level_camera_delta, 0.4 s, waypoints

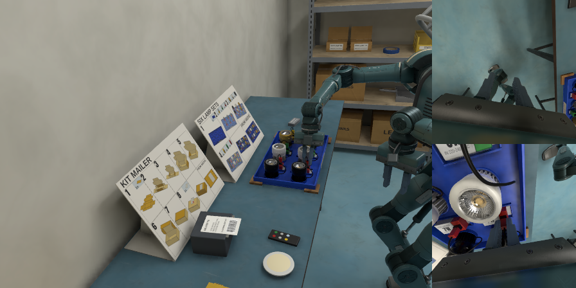R 294 753 1197, -12 95 -29, 93 0 -37, 12. L 457 626 826, 0 100 0, -61 0 80, 39. Base. Camera 1605, -5 47 88, 100 10 0

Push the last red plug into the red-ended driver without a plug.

R500501500500500500515 L500500500 B500500500
